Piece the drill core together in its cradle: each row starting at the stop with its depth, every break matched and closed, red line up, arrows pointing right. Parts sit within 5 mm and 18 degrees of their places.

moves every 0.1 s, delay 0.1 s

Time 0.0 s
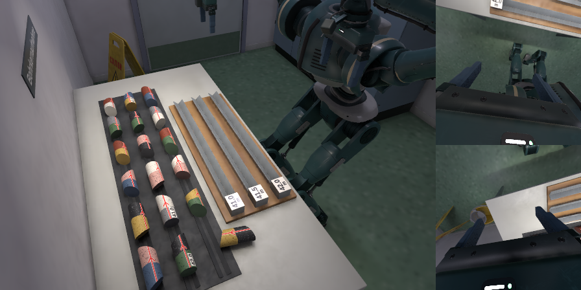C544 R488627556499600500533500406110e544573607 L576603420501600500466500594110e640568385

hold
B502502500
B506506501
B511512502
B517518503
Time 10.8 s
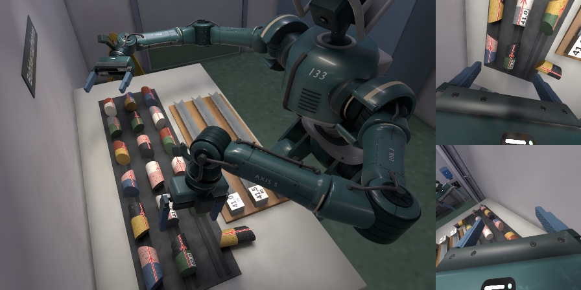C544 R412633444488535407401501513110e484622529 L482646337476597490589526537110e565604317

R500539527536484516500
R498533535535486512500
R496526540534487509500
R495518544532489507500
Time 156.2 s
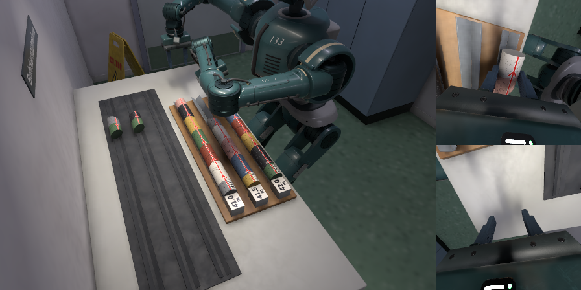C544 R457659535500600500408500461056e487607604 L501669492526596510589472537042e503615413

L500510499
L500508498
L501506498
L501503499
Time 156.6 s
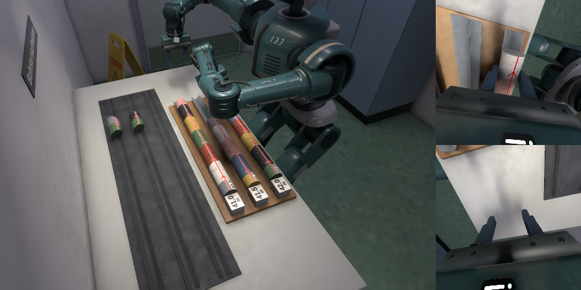C544 R457659535500600500408500461056e487607604 L501674491526596508589473537042e503617413

L500502500
hold
hold
L500499500
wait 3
R494500490500503500500 L499501500500500500515
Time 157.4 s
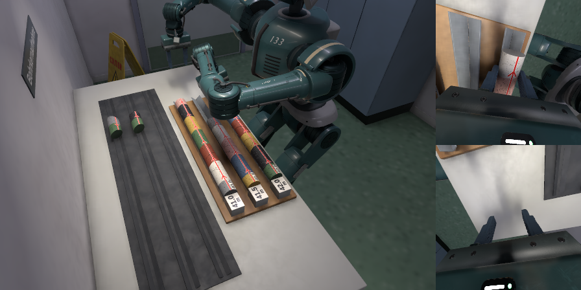C544 R457659535500600500408500461056e487607604 L502674491526596508589473536042e503618413

R487500479500508500500 L499500500
R482500470499520501500 L497491499
R479500466498533502500 L494479496
R480500466497540503500 L490471487
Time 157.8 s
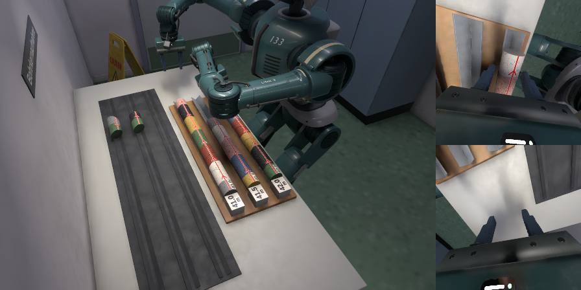C544 R451659525499600499402499482056e480604597 L501672491526596508589473536057e503617413

R480500467497541503500e480490474 L486469475
R481500468496542502500e482490473 L483475464
R481500469496543502500e484492474 L482483456
R481501469495543502500e485495473 L482489452
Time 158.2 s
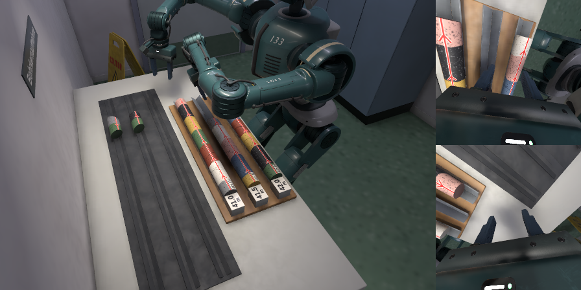C544 R441659510494600497414496551056e468600582 L493660476526596508589473537057e507611402

R480500469495542502500e486495472 L482492451
R481500469494542502500e487497472 L482493451
R481500469493542501500e489497473 L482494451
R481500469493542501500e490497472 L482494451499500501500
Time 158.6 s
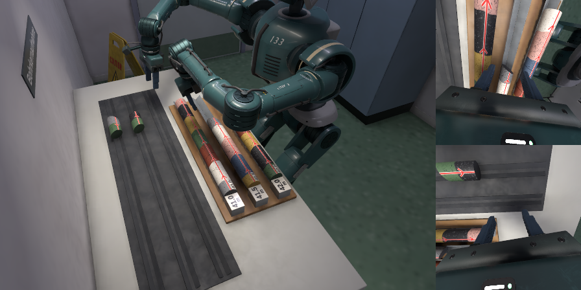C544 R434659498489599496453499588056e464598573 L486657458527596509589472536057e513610393

R481500469493542501500e491497470 L482494451
R481500469492542501500 L482494451
R480500469492542501500 L483494451
R481500469491542500500 L483493451e511493489
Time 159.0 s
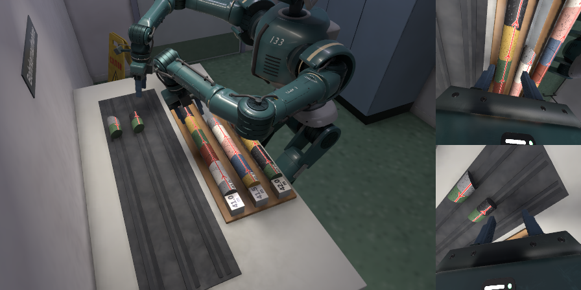C544 R425659485484599493515509599056e459597560 L478654437526596509589473537057e520609384

R481500469490542500500 L482493451e510484492
R481501469490541500500 L482494451e507485495
R480503469490540499500 L482494451
R478505466490537500500 L483494453
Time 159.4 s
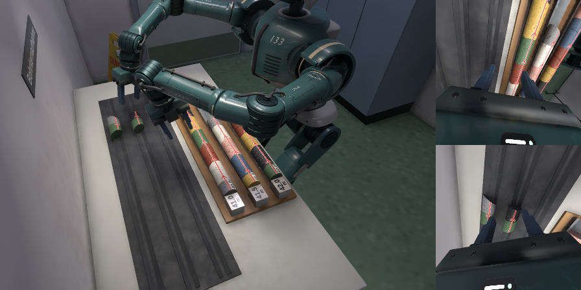C544 R415660470479597491574521564056e457599542 L469651413526596509589472537057e524604380

R478509465492531500500 L484494455
R482512473495518500500 L487496464
R487514483498507500500 L491497475
R493509493 L495499488
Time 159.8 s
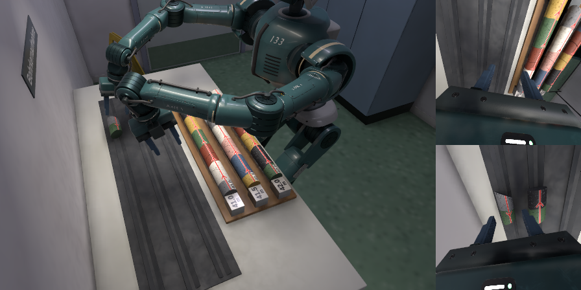C544 R407665458477597491590525537056e457604528 L463649397526596509589472537057e523604381

hold
hold
hold
R498509499 L500500500
